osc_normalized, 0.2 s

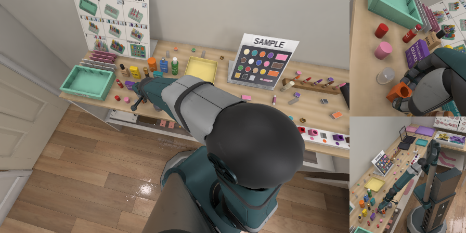R 46 579 31, 0 0 -100, -1 100 0, 23, tips 15 28 125, 21 66 126, 4 64 126. Base. Head 52 69. Camera -25 217 606, 23 28 -93, 78 -62 0

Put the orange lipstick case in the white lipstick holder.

[0.000, 0.000, 0.000, 0.000, 0.000, 0.000, 0.56, 0.001, -0.013, 0.001, 0.000, -0.026, 0.000, 0.000, 0.010, -0.002, 0.000, 0.000, 0.000, 0.000, 0.000]
